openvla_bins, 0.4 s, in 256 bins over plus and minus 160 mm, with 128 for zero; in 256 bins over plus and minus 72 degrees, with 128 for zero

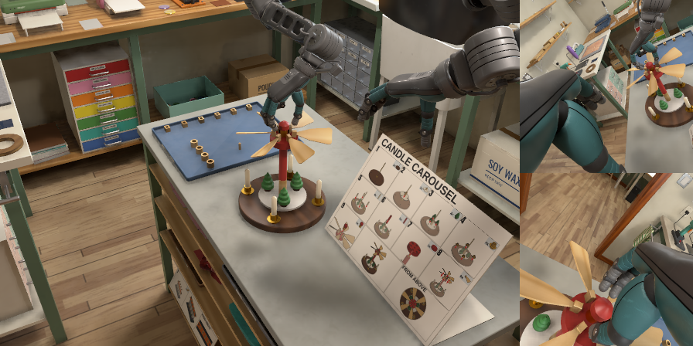R 63 -129 1355, 1 81 58, -94 20 -27, 43, tips 15 18 124, 24 76 125, 6 76 125, -10 42 62. L 253 -87 969, -13 74 66, 77 49 -40, 96, tips 15 12 123, 21 -106 124, 4 -106 125, -13 -107 122. Base. Camera 956, -1 -81 -58

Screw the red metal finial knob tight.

127 129 128 128 75 90 115 128 128 128 128 128 128 128 128 128 128 128 129 128 128 128 128 128 128 255 128 128 128 128 128 128 128 128 128 128 128 128 128 128 128
